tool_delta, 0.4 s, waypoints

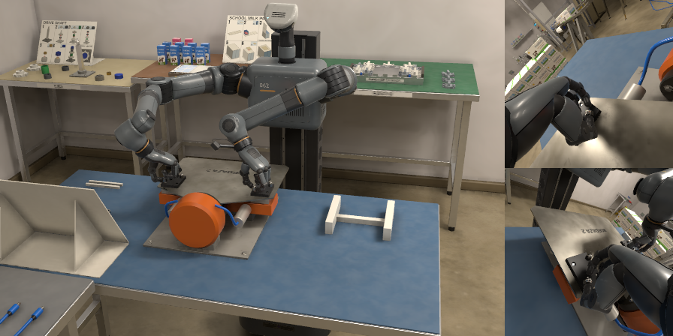R -313 867 1811, 0 100 2, 97 0 26, 8, tips 17 29 108, 25 64 109, 6 44 75, -13 40 66. L -16 866 1733, -1 100 -1, -78 0 63, 8, tips 17 -29 108, 25 -64 109, 6 -44 75, -13 -40 67. Base. Camera 990, -1 41 91, 100 3 0

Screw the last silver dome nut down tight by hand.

R500499500501502499501t500501500i499500500m500499500r500501499 L499500500500500500501t500500500i499501499m500500500r500500500 B500500500
